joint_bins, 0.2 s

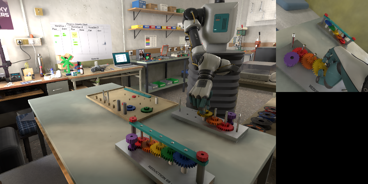R joints 30 -10 68 -27 -63 39, 618 -184 870, 7 8 -99, 87 -50 2, 12, tips 17 28 107, 17 65 108, 6 44 66, -10 42 59, -21 41 53. Torso joints 405. Base. Camera 1265 -348 1160, -94 -16 -30, -16 99 -3

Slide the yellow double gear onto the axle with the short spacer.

128 128 126 128 130 129 22 128 128 128 128 128 128 128 128 128 128 128 128 128 128 128 128 128 128 128
